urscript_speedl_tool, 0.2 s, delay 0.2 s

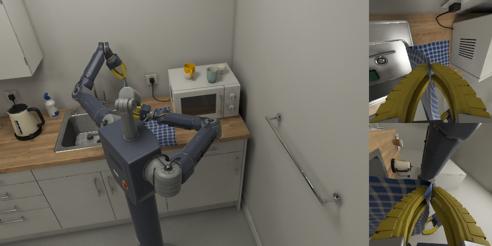R -408 959 1421, -97 -23 13, 23 -97 -3, 1. L -474 953 1810, 39 92 5, 91 -40 14, 1. Camera 2176, -3 61 79, 100 5 0

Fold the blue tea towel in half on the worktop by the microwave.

speedl(in_tool([-0.031, -0.099, -0.144, 0.26, 0.21, -0.04]), a=5) # right
rq_move(253) # right
speedl(in_tool([0.000, 0.097, 0.154, 0.56, 0.02, -0.02]), a=5) # left
rq_move(254) # left
